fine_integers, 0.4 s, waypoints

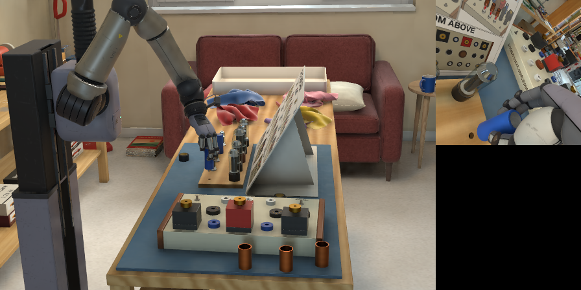R 397 -68 92, 1 0 -100, 51 -86 0, 18, tips 13 25 104, 20 55 105, 5 55 104, -9 36 47. Base. Camera 669 -1846 718, -13 94 -31, 99 13 -3
39696,-6840,9172,-30302,-8257,-86,1786,1271,2473,10363,1983,5517,10464,511,5521,10430,-854,3583,4708,0,0,0

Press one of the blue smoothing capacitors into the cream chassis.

43607,-14760,16507,-30301,-8251,-97,310,1350,4017,9867,1875,4792,10267,503,4740,10137,-851,3587,4695,9,1,-1
